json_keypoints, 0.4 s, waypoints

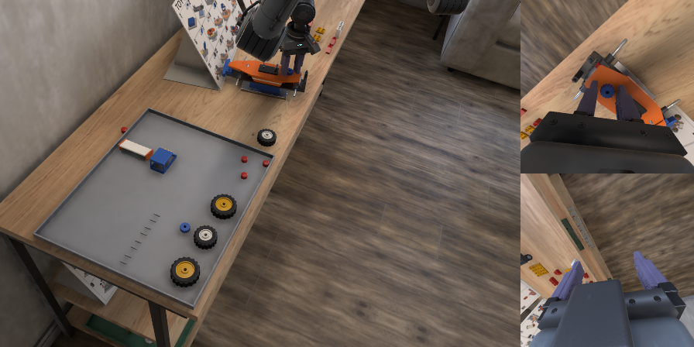R 359 -524 984, 0 0 -100, -94 -34 0, 94. L 288 38 848, 0 0 -100, 26 97 0, 34. Base. Camera -526 853 1679, 47 -44 -76, -58 -81 11
{"right": {"points": [358.6, -523.7, 1103.9, 412.2, -504.1, 984.0, 305.1, -543.0, 983.9]}, "left": {"points": [288.9, 38.6, 968.3, 295.4, 64.6, 848.2, 281.4, 12.0, 848.4]}, "base": [0.0, 0.0, 0.000]}

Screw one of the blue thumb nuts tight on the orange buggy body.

{"right": {"points": [358.9, -523.7, 1104.0, 412.6, -504.0, 984.0, 305.4, -543.0, 983.9]}, "left": {"points": [289.2, 38.7, 968.4, 293.7, 56.9, 848.3, 283.8, 19.8, 848.4]}}
